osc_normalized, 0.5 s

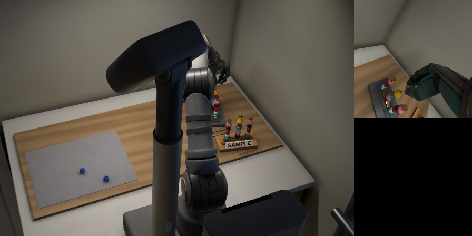R 544 -287 172, 0 0 -100, 12 -99 0, 5, tips 13 31 104, 20 49 105, 6 48 105. Base. Camera -589 386 1160, 68 -31 -67, -38 -92 5

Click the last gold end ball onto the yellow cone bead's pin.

[-0.006, 0.017, -0.004, 0.013, 0.004, -0.001, 1.00, -0.005, -0.018, 0.011, 0.001, 0.006, 0.001, 0.001, 0.006, 0.006, 0.000, 0.000, 0.000]
